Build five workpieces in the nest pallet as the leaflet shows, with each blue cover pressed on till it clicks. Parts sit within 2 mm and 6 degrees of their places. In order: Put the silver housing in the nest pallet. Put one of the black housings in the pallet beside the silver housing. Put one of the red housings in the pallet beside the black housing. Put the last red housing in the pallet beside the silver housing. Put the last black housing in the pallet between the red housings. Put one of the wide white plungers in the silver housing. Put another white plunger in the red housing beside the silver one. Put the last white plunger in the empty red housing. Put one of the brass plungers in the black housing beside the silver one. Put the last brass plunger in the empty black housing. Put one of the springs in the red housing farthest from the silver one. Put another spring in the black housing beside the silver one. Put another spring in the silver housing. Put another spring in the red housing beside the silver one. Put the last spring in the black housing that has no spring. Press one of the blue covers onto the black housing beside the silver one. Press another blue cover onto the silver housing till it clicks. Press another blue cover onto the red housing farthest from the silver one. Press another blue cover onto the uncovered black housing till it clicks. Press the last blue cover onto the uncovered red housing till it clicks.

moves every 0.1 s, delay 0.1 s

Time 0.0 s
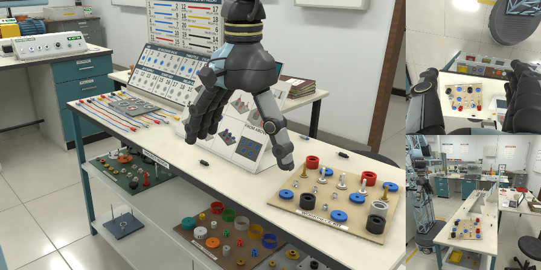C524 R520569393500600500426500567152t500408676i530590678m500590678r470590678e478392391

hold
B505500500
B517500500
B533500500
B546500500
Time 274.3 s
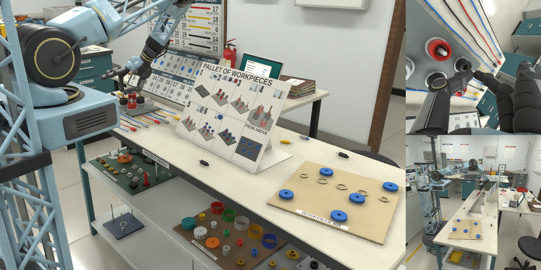C524 R413621650439579509422438511000t500488675i530605672m500510677r470611668e487506551

R500502499
R500503499
R500503499
R500503500
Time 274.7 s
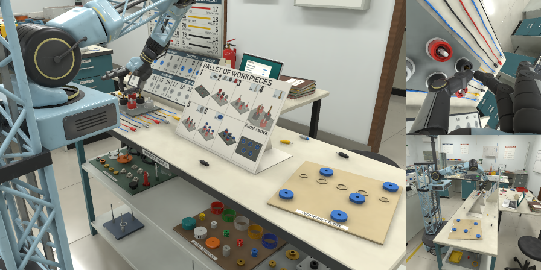C524 R413622650439579509422438511000t500488675i530605672m500510677r470611668e488507551

R500503500
R500502500
R500502499
hold
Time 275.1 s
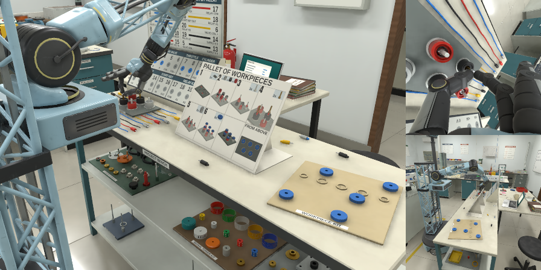C524 R413623650439579509422438511000t500488675i530605672m500510677r470611668e488507551

R500501499
hold
hold
hold
Rt500502500i500504497m500495498
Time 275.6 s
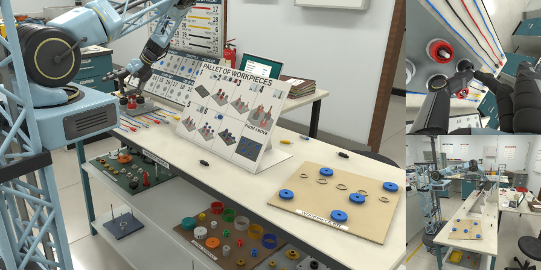C524 R413623650439579509422438511000t500488675i530605672m500510677r470611668e488508551

Rt500501500i500501499m500498499
Rt500499500i500501500m500501500
hold
Rt500499500m500501500
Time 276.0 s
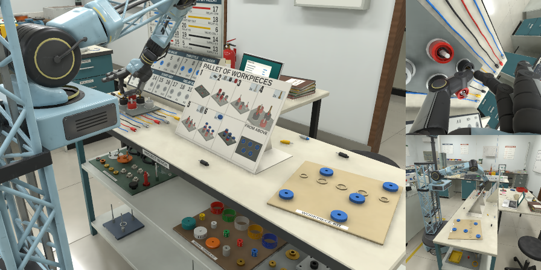C524 R413623650439579509422438511000t500488676i530602674m500511677r470611668e488508551

Rt500498500m500501500
Rt500496500m500503500r500501499
Ri500504498r500503498
Rt500496500i500512492m500503500r500507495
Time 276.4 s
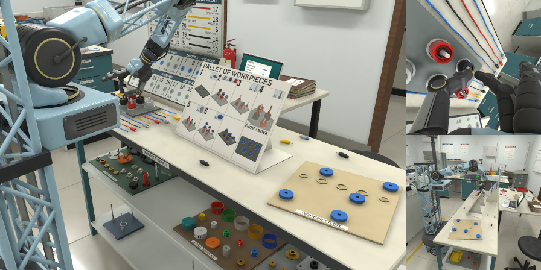C524 R413623650439579509422438511003t500486676i530605672m500512677r470611668e488508551

Ri500514489r500506496
Rr500506496
Ri500507494r500505495
Ri500506495r500506495
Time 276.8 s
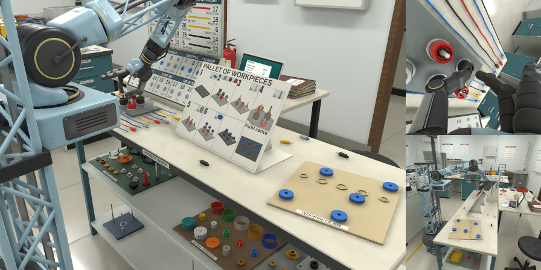C524 R413623650439579509422438511009t500482676i530614666m500515678r470615665e488508551

hold
Rr500506495
R500499500m500501500r500505496
R500497500i500505496r500505496
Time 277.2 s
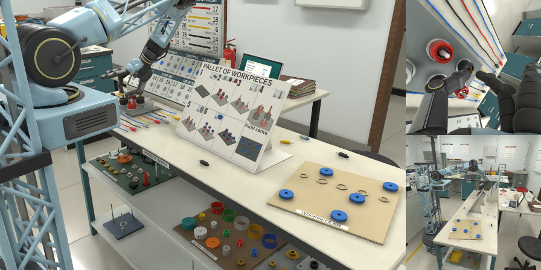C524 R413623650439579509422438511009t500482676i530616665m500515678r470619662e488508551

R499494500500500499500r500505496
R499488499i500505496
R500483498500500499500i500505496
R503478495500500498500i500505496
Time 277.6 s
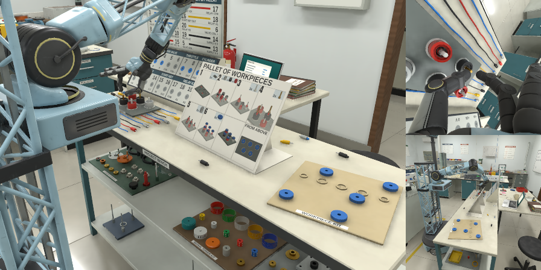C524 R413621650440579509422439511010t500482676i530620661m500516678r470624658e487505551

R505477490500500498500
R510478479500500498500
R516483468499500497500
R521489460499500497500
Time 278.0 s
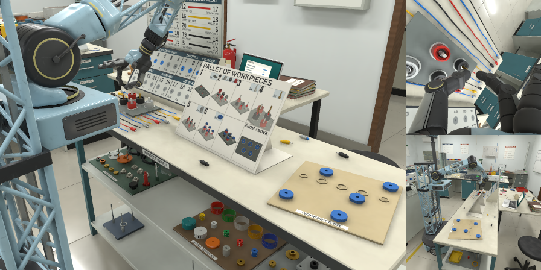C524 R415612645442581509420441511010t500482676i530624657m500516678r470625657e488496545

R524495454499499497500t500497500m500502500
R529496449499499496500
R532493444499499496500m500503500
R533493440498499496500t500497500m500503500
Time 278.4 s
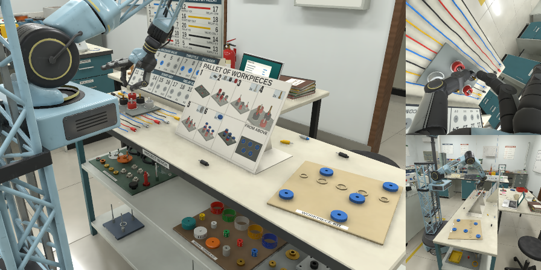C524 R425609627446584509417446511013t500480676i530625657m500517678r470625657e493483532

R534496437498498495500
R535498436498498495500t500496500m500504500
R536499436498498495500t500497500m500502500
R539499438498498495500t500496500m500504500
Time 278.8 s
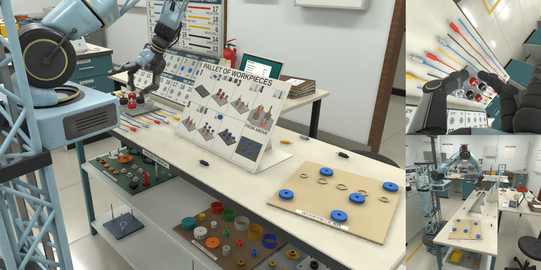C524 R437607604451587507414451510018t500478676i530625657m500520678r470625657e498471512

R541499441498498495500
R542499442498498495500t500495500m500505500
R543501442498498495500t500498500m500502500
R544502443499499495500t500495500m500504500
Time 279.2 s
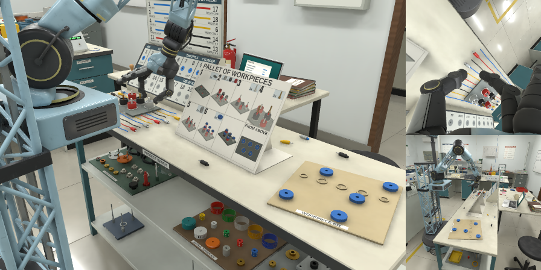C524 R456606576458591505410458509027t500474676i530625657m500524678r470625657e500461492

R543503444499499495500t500498500m500502500
R543502445498498495500t500495500m500505500
R543501446498498495500t500498500m500502500
R545499447499498495500t500495500m500505500
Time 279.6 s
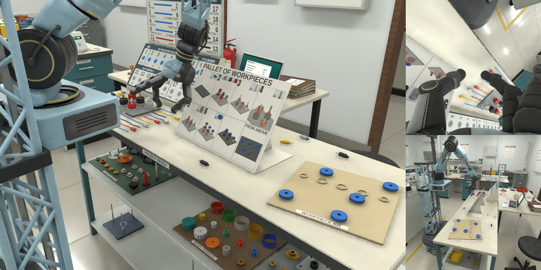C524 R471607555464593504407463508033t500471676i530625657m500527678r470625657e499455473

R546498446499498495500t500498500m500502500
R547499446499498495500t500495500m500505500
R547501446498499495500t500498500m500502500
R548503444498499494500t500496500m500504500
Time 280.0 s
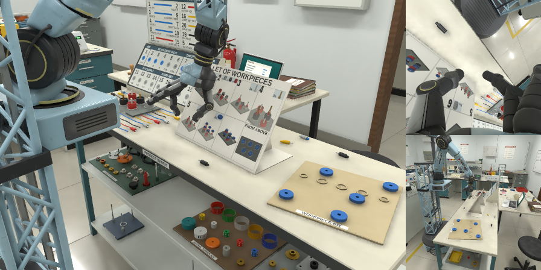C524 R490607532470595503405470505041t500467676i530625657m500531678r470625657e496451456

R548503443499499494500
R548501444499498494500
R549498445499498494500
R550499446499499494500
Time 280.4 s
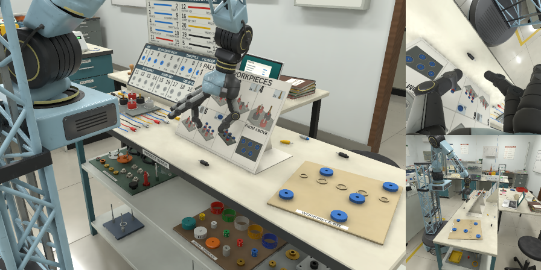C524 R512608506478597502403478503048t500463676i530625657m500535678r470625657e492450441

R551500446499499495500
R550501447499499495500
R548501449499499494500
R545501452499499494500
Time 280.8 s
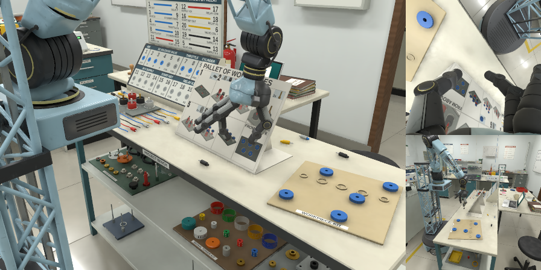C524 R533608483484599501401484502049t500463676i530625657m500535678r470625657e491452429

R544503455499499495500
R542507459499500495500
R537513465500500495500
R526523476500500496500
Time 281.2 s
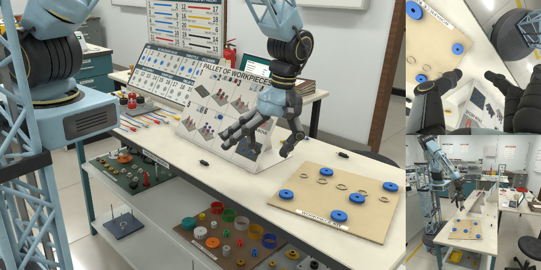C524 R551609464491600500400491501049t500463676i530625657m500535678r470625657e491456419

R517533486499500496500
R509535495499500496500
R503531499
R501524499500500497500
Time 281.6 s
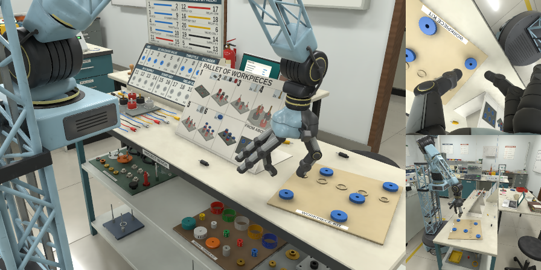C524 R559621457495600500400495500049t500463676i530625657m500535678r470625657e498464416

R501519500
R500512501
R500507502
R500504501
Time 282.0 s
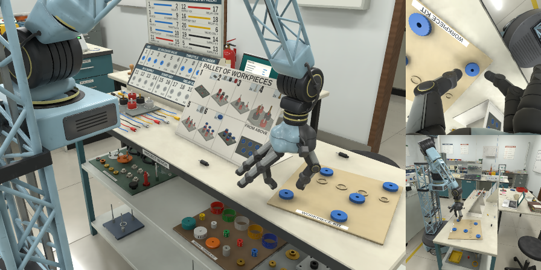C524 R559629456498600501400498500049t500463676i530625657m500535678r470625657e502468418

hold
hold
hold
hold
R500501500
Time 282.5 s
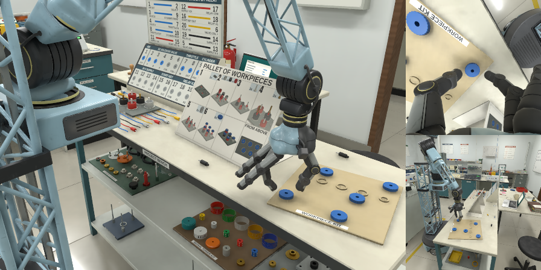C524 R560630457498600500400498500049t500463676i530625657m500535678r470625657e502469418

R501502501
R501504501
R500504501
R500505501
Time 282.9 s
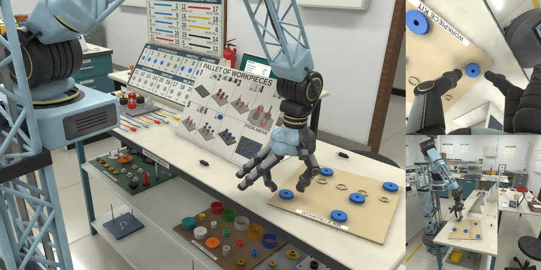C524 R560631457498600500400498500049t500463676i530625657m500535678r470625657e503469418

R500505501
R500505500
R500504499
R500504500
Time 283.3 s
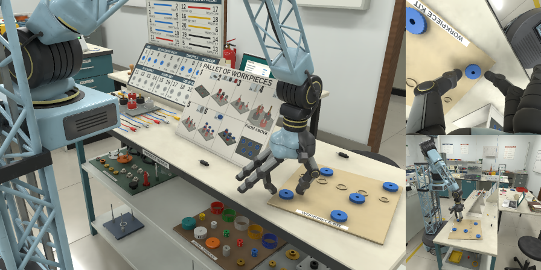C524 R560633457498600500400498500049t500463676i530625657m500535678r470625657e504471419

R501504501
R501503501
hold
hold
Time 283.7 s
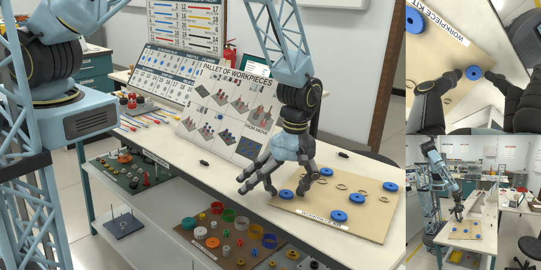C524 R560635457498600500400498500049t500463676i530625657m500535678r470625657e505472419

R500500500
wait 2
R499501500
Rt500502500m500499500
Rt500505500m500495500
Rt500509500m500492500
Rt500511500m500489500
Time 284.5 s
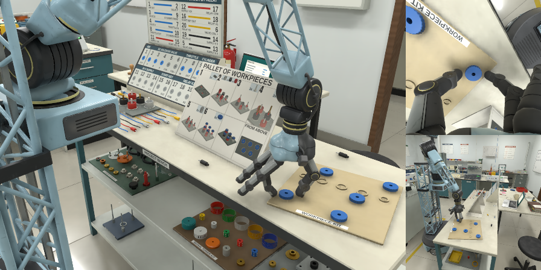C524 R560635457498600500400498500047t500464676i530625657m500534678r470625657e505472419

Rt500511500m500489500
Rt500503499i500498501m500496499r500498501
Rt500505498i500494505m500492497r500494505
R500501500500500500500i500493506r500493506
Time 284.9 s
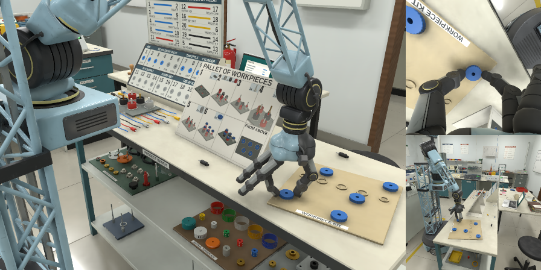C524 R560635457498600500400498500034t500470677i530624657m500528679r470624657e505472419

R500501500t500508498i500492506m500490497r500492506
Ri500492506r500492506
Ri500492506r500492506
Ri500492505r500492505
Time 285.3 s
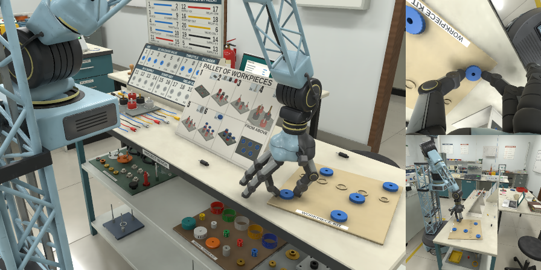C524 R560635457498600500400498500034t500470676i530614665m500528678r470614665e505472419

Ri500492505r500492505
Rt500507498i500492505r500492505
R499499500i500492505r500492505
R499497500i500492505r500492505
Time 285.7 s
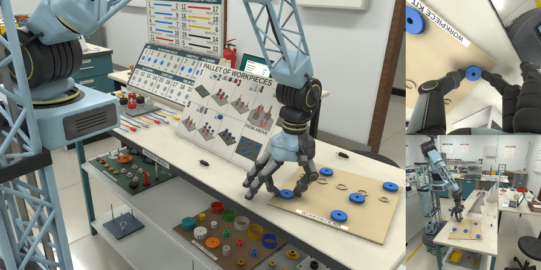C524 R560635457498600500400498500034t500470676i530606670m500528678r470606670e505472419

R499494500i500493504r500493504
R499491500
R500492500
R501494500
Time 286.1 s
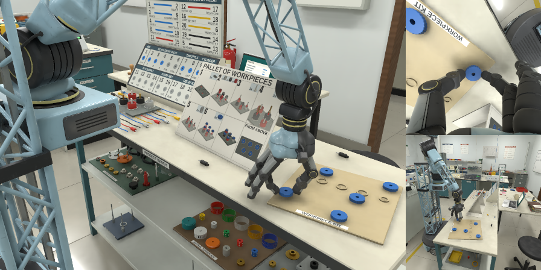C524 R560632457498600500400498500033t500470676i530598675m500528678r470598675e504470419

hold
hold
hold
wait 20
R499497500
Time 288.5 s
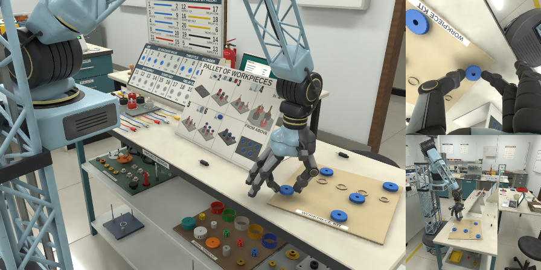C524 R560632457498600500400498500033t500470676i530597676m500528678r470597676e503469419

R499494500
R500489500
R500485500
R500478499
